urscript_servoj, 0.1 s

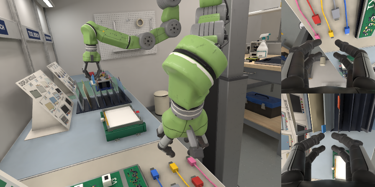R joints -6 1 59 53 123 132 -50, 578 -183 198, 15 -14 -98, -99 -10 -13, 15, tips 18 -15 147, 18 16 147, -18 16 147, -18 -15 147. L joints 53 -1 58 34 128 153 -126, 339 459 99, -9 -44 -90, 98 -21 0, 31, tips 18 23 146, 18 -23 146, -18 -23 146, -18 22 146. Torso joints 847. Base. Camera 494 805 371, -18 -94 -30, -97 22 -10
servoj([-0.1035, 0.0122, 1.0245, 0.9231, 2.1473, 2.2972, -0.8721]) # right
rq_move(225) # right
set_thumb([0.018, -0.015, 0.147]) # right
set_index([0.018, 0.016, 0.147]) # right
set_middle([-0.018, 0.016, 0.147]) # right
set_ring([-0.018, -0.015, 0.147]) # right
servoj([0.9234, -0.0148, 1.0050, 0.6002, 2.2336, 2.6678, -2.2062]) # left
rq_move(193) # left
set_thumb([0.018, 0.023, 0.146]) # left
set_index([0.018, -0.023, 0.146]) # left
set_middle([-0.018, -0.023, 0.146]) # left
set_ring([-0.018, 0.022, 0.146]) # left
set_torso([0.847])
set_base([0.000, 0.000, 0.0000])

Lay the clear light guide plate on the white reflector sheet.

servoj([-0.0267, 0.1969, 0.9292, 0.7518, 2.1815, 2.2882, -0.9513]) # right
set_middle([-0.018, 0.015, 0.147]) # right
set_ring([-0.018, -0.016, 0.147]) # right
servoj([0.9252, -0.0166, 1.0082, 0.5983, 2.2321, 2.6693, -2.2097]) # left
set_base([0.000, 0.000, 0.0002])
